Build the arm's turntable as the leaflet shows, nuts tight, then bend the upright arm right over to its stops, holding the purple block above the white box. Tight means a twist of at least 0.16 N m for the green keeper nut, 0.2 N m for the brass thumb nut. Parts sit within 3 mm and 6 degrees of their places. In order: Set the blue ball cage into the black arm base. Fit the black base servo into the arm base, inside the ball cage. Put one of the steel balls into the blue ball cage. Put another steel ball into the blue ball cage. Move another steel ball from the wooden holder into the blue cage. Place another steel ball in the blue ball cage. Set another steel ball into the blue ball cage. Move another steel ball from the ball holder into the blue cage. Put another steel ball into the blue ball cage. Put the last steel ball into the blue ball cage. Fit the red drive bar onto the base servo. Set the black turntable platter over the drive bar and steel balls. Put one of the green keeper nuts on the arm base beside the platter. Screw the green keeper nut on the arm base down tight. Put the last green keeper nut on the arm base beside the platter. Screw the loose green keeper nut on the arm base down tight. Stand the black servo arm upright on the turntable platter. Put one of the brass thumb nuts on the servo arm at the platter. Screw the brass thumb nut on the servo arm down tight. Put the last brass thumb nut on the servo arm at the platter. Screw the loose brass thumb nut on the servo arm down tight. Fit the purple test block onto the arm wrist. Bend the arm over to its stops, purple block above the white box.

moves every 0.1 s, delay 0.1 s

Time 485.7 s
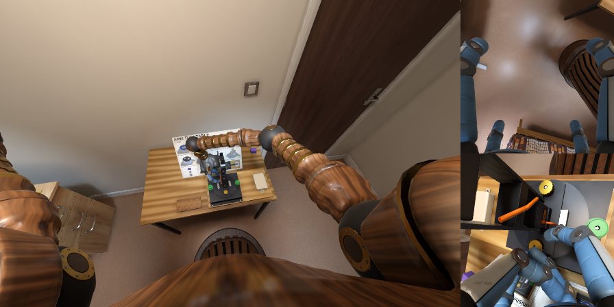C557 R488721352550582474427557538000t500533617i529500679m500493651r470500679e545621346 L336642200500600500519500598195t500610679i610500679m500390679r390500679e351567302

Rt500501505
Ri493500500r507500500
hold
Rt500501502i493500500r507500500
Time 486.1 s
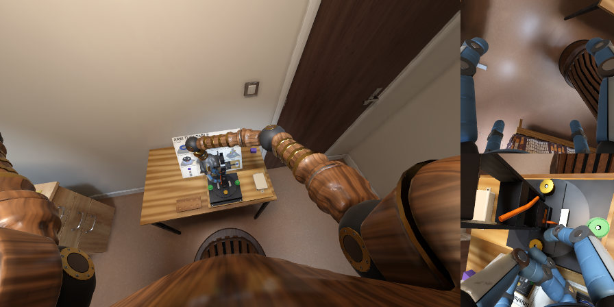C557 R488721352550582474427557538000t500533617i527500680m500493652r473500680e545621346 L336642200500600500519500598195t500610679i610500679m500390679r390500679e351567301

Ri493500500r507500500
Ri492500499r507500500
Rt500501503i491500498r508500498
Rt500501504i489501496r509500497
